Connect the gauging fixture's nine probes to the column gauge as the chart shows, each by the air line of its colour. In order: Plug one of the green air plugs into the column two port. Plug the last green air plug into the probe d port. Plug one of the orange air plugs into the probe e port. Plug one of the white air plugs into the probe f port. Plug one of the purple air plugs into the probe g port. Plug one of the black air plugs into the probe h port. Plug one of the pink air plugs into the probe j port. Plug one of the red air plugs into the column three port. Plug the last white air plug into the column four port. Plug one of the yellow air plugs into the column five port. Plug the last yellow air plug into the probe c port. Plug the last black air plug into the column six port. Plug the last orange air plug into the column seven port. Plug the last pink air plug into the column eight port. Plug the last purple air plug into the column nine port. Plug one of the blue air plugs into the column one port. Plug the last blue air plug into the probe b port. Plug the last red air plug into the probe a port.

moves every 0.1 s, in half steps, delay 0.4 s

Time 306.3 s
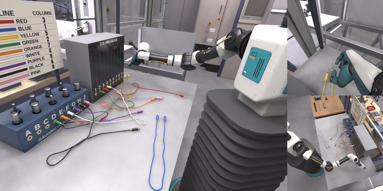C529 R483603552447585505518506598010t517529607i517566608m506543574r490540566l479539559e579569492

hold
hold
hold
hold
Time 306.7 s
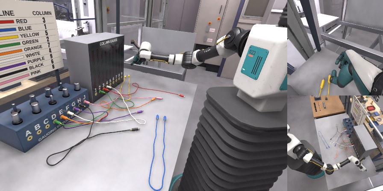C529 R486603558447585505518506598010t517529607i517566608m506543574r490540566l479539559e582569498

hold
R501500498505494498500
R500504496511490494500
R498512495518484492500
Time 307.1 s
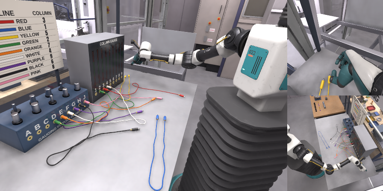C529 R486603558447585505518506598010t517529607i517566608m506543574r490540566l479539559e582569499

R498516495523480492500
R497522497520480493500
R497522497516486493500
R497518497510492497500
